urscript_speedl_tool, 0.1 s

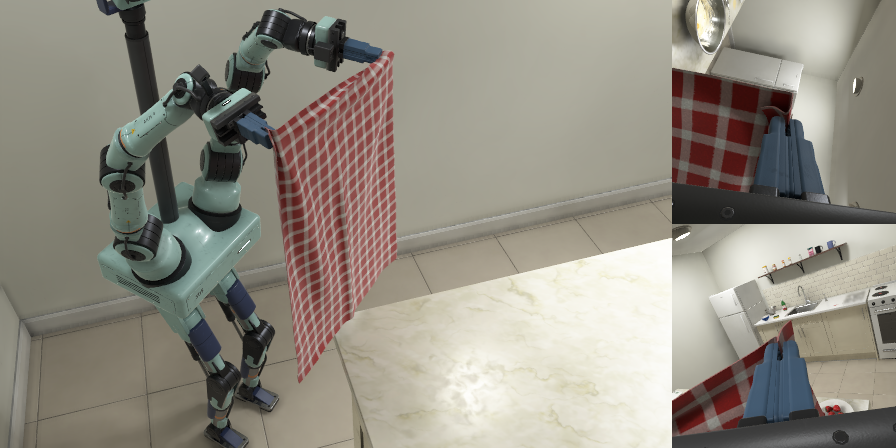R -141 662 951, 66 -5 -75, -73 17 -66, 2. L 47 699 1277, 92 11 -38, 10 -99 -4, 2. Camera 2235, -3 67 74, 100 4 0

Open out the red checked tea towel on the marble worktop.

speedl(in_tool([0.000, 0.000, 0.000, 0.00, 0.00, 0.00]), a=5) # right
rq_move(254) # right
speedl(in_tool([0.000, 0.000, 0.000, 0.00, 0.00, 0.00]), a=5) # left
rq_move(254) # left
